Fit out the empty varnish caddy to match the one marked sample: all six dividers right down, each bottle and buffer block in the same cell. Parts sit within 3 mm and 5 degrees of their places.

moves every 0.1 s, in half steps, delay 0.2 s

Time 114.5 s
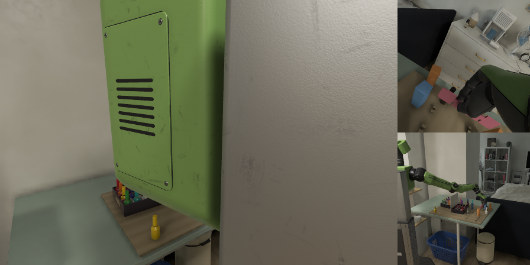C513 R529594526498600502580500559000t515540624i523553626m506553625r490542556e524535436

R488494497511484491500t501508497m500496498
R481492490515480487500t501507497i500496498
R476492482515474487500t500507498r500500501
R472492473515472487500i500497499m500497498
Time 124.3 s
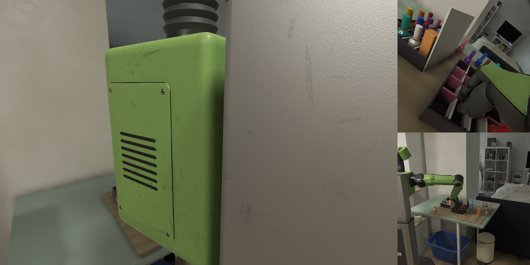C513 R492610462495600506436493577000t515538624i524553625m506553625r490542559e561511434

hold
hold
hold
Ri499498499
Rt500503499i500499499m500499499
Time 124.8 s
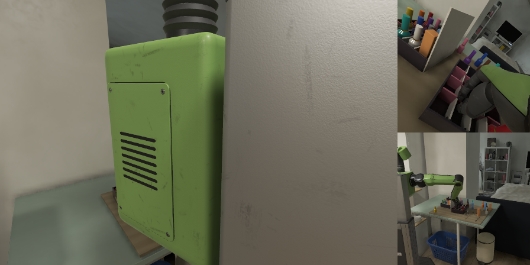C513 R492610462495600505436493577000t515538625i524553625m506553625r490542559e560510434

Rt500499500i500501500m500501500
Rt500498500i500502500m500502500
Rt500497500i500503500m500503500
Rt500496500i500504500m500504500
Rt500495500i500506500m500506500r500499502
R498500500t500498500r500498504
Rr500499505
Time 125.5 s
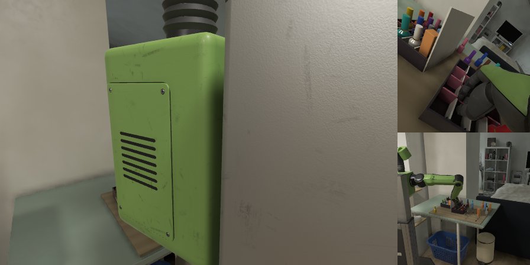C513 R492610462495600505436493577011t515533625i524558625m506559625r490542560e561510434

Rr500499505
hold
R500496500502500498500
R500492498508500495500
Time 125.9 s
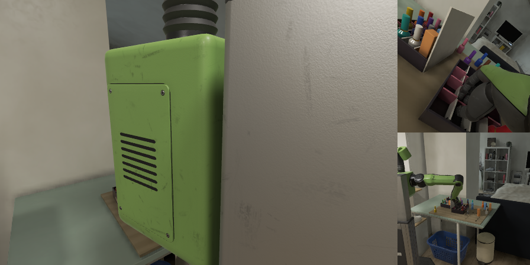C513 R492611462495600505436493577013t515533625i524560625m506560625r490540565e560510435

R498486498513502491500
R498482498513502489500
R498480496515502489500
R498476496517500489500
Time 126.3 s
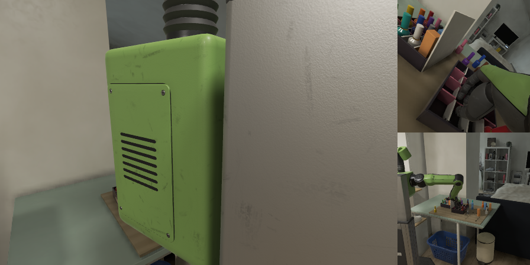C513 R492607462502599515436490577013t515533625i524560625m506561625r490540566e558508436

R498476498515500491500
R498482498511502493500
R498488498
R500496500502500498500
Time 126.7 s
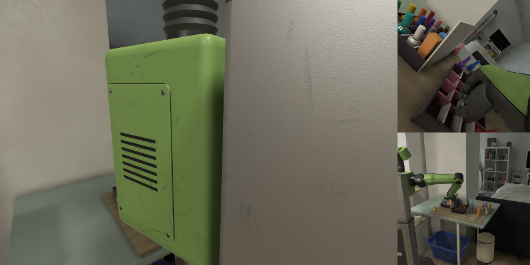C513 R492603462508597524436486576013t515533625i524560625m506561625r490540566e555506437

hold
hold
R498500502i500501500
R489496509500494502500t500491500i500509500m500509500
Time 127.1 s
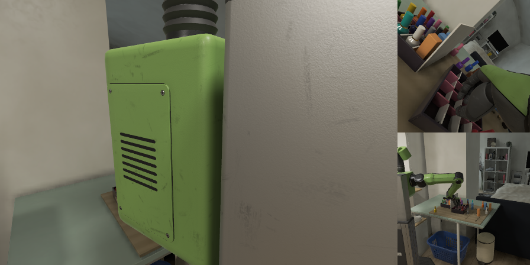C513 R492603462508597525436486576013t515533625i524560625m506561625r490540566e555506437

R478492520498488504500t500485500i500515500m500515500
R469486535497480506500t500487500
R459476551499474508500
R462470561499470508500i500502500
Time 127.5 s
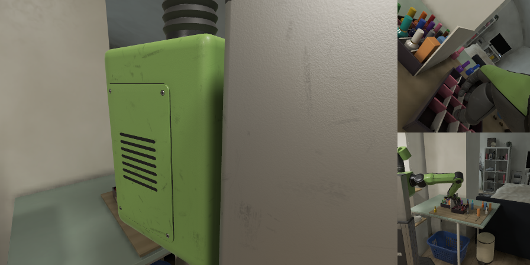C513 R487601466504597524430485570037t515521625i524573625m506573626r490540566e555504437

R472468564501470506500
R486468563501472506500
R499470562501474506500
R515476560502476504500
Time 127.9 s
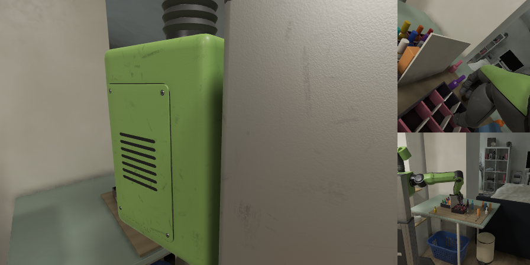C513 R481594480494597524417481553042t515519625i524575625m506575626r490540566e555502437

R529482557500476502500
R541486554500476500500
R554490549500478498500
R567496542500478496500
